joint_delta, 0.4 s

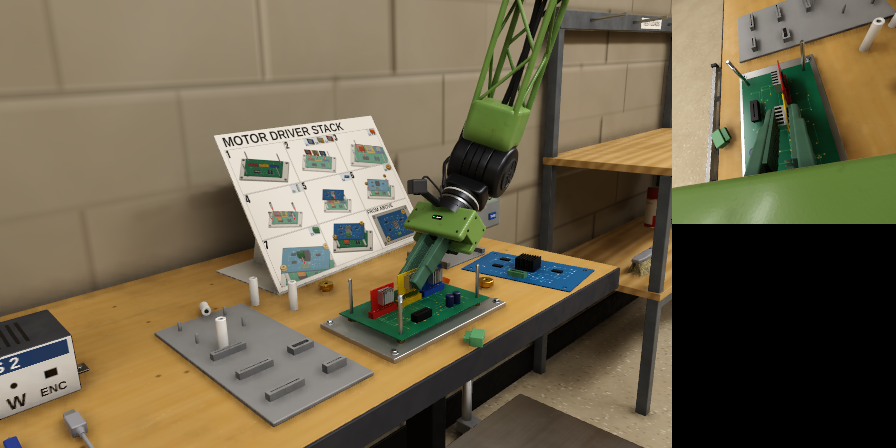R joints 5 52 112 -85 -46 -158, 881 103 850, 32 69 -64, 91 -42 -1, 14. Torso joints 662. Base. Camera 649 840 1157, 41 -88 -26, -91 -41 -5

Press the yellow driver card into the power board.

R500508498505499492486 B500500500
